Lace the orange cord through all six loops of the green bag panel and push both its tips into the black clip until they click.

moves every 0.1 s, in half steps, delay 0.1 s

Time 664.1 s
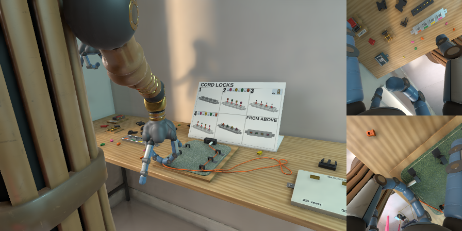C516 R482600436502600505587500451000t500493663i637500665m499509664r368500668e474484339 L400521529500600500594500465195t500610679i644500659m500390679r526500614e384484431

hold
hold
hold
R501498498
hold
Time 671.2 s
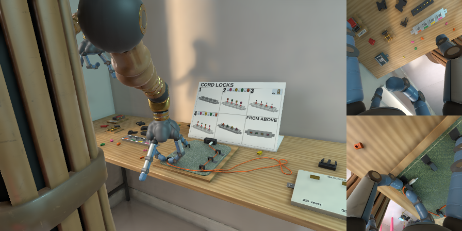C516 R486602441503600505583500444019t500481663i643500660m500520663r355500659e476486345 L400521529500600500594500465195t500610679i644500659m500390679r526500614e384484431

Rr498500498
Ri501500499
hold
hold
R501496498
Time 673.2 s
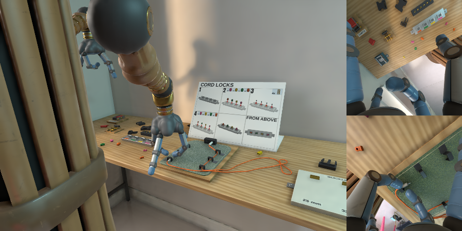C516 R490599447503600505589500455018t500481663i646500657m500519663r356500659e479487348 L400521529500600500594500465195t500610679i644500659m500390679r526500614e384484431

hold
R500500500
R501500498
hold
R501500498500502500500
R501500498500506500500
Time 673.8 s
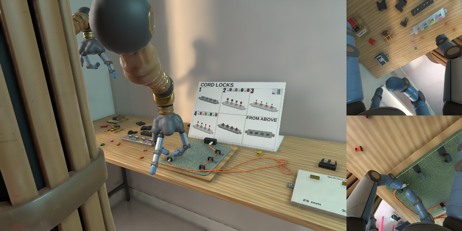C516 R490599448503600505590500456018t500481663i646500657m500519663r356500659e479487349 L400521529500600500594500465195t500610679i644500659m500390679r526500614e384484431

R501500496500510500500
R501502496500518500500
R504502495502524501500
R504502495502524501500
R501502496500522500500
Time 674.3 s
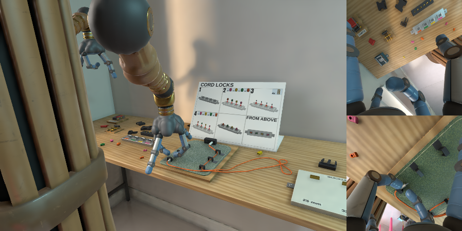C516 R491599447503600505582500442018t500481663i646500657m500519663r356500659e479487349 L400521529500600500594500465195t500610679i644500659m500390679r526500614e384484431

R501506496500520500500
R501508496500514500500
R501508496500510500500
R501506498500506500500
hold
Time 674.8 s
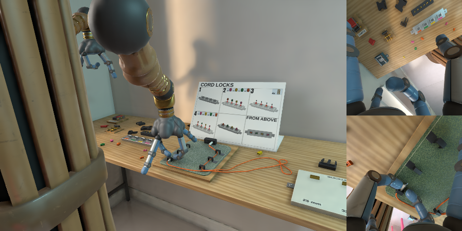C516 R491601447504600504573500431018t500481663i646500657m500519663r356500659e478487350 L400521529500600500594500465195t500610679i644500659m500390679r526500614e384484431

hold
hold
R501502496
R501504496
R501504496
R501504496
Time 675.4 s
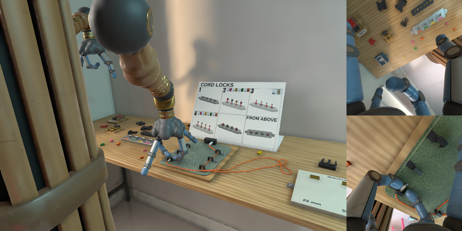C516 R491602446504600504572500431018t500481663i646500657m500519663r356500659e479487350 L400521529500600500594500465195t500610679i644500659m500390679r526500614e384484431

hold
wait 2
R499500497t500505500m500495500r498500498
hold
Rt500505500m500495500
Rt500505500m500495500
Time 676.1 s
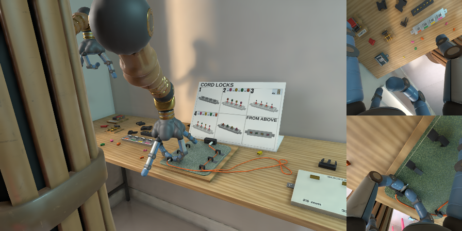C516 R491603446504600504572500431011t500485663i646500657m500515663r357500660e479487350 L400521529500600500594500465195t500610679i644500659m500390679r526500614e384484431

Rt500505500m500495500
Rt500505500m500495500
Rt500500499m500499499
Rt500501498i497500503m500497497r499500499
Ri494500505r501500501
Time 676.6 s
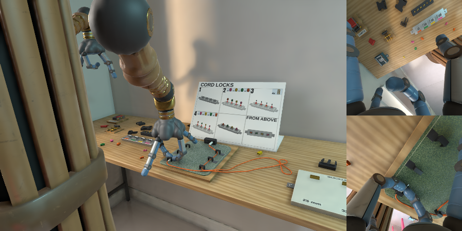C516 R491603446504600504572500431002t500490664i646500657m500511664r357500660e478487350 L400521529500600500594500465195t500610679i644500659m500390679r526500614e384484431

Rt500503499i493500506m500496498r502500502
Ri492500506r502500502
Rt500502499i493500505r502500502
Ri494500504r502500502
hold
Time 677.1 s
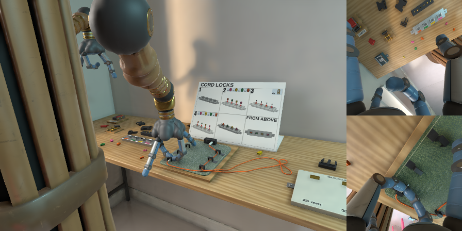C516 R491603446504600504572500431001t500490663i637500665m500511663r360500663e479487350 L400521529500600500594500465195t500610679i644500659m500390679r526500614e384484431

hold
hold
R502500501
R503500503
R502500505
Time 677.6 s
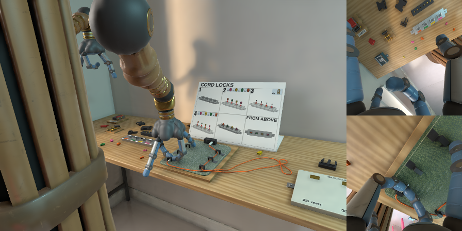C516 R491603446504600504572500431001t500490663i633500667m500511663r363500665e479487350 L400521529500600500594500465195t500610679i644500659m500390679r526500614e384484431

R504500506
R506500507
R506500507500498500500
R504500506
R504498506
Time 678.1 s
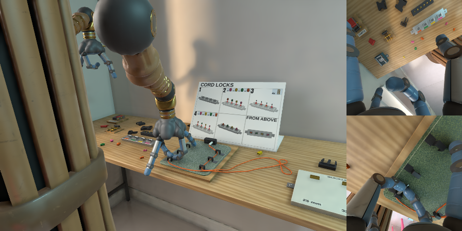C516 R492603448504600504572500431001t500490663i633500667m500511663r363500665e480487352 L400521529500600500594500465195t500610679i644500659m500390679r526500614e384484431

R505498504
R503500503
R500500500
hold
hold
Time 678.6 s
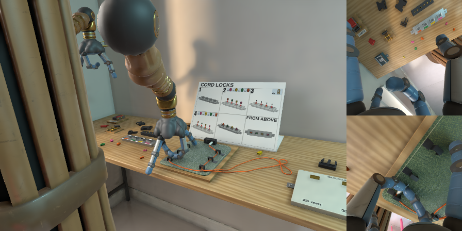C516 R493603450504600504573500431000t500490663i633500667m500510663r363500665e481487353 L400521529500600500594500465195t500610679i644500659m500390679r526500614e384484431

R500500500500498500500
R501500503
R505500504500498500500
R506500507
R505498509499498502500
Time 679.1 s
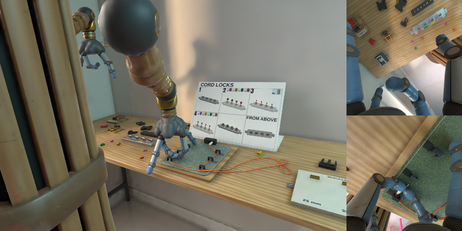C516 R493603451504600504574500432000t500490663i633500667m500510663r363500665e481487354 L400521528500600500594500465195t500610679i644500659m500390679r526500614e384484431

R506498507499496502500
R506500507
R504500506500498500500
R504500506500498500500
R506500507500496500500
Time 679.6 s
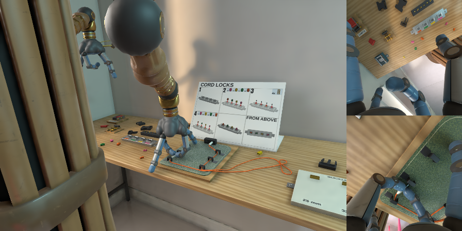C516 R494603453503600503575500434000t500490663i633500667m500510663r363500665e483488357 L400521529500600500594500465195t500610679i644500659m500390679r526500614e384484431

R506498507
R505498504
R502500501
hold
hold
